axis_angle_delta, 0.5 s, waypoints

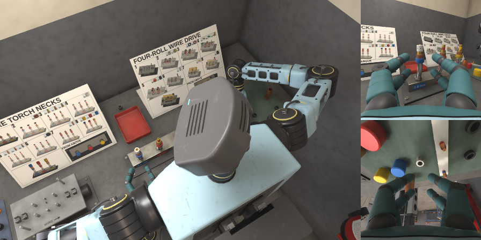R 327 -319 73, -42 15 -90, -33 -94 0, 26, tips 19 -21 131, 19 21 131, -19 21 131, -19 -21 131. L 290 150 120, 90 -38 22, -39 -92 0, 42, tips 19 29 131, 19 -30 132, -19 -29 131, -19 29 131. Base. Camera -88 165 1079, 45 -23 -86, -49 -87 -2

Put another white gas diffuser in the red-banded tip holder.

right position: 0.0 0.5 -4.8; rotation: -0.79 -0.54 -0.28 0.5; gripper: 2.5; index: 0.0 0.0 0.0; ring: 0.0 0.0 0.0
left position: 0.0 0.0 0.0; rotation: -0.93 -0.36 0.09 0.1; gripper: 4.2; thumb: 0.0 0.0 0.0; index: 0.0 0.0 0.0; middle: 0.0 0.0 0.0; ring: 0.0 0.0 0.0
base: 0.0 0.0 0.0
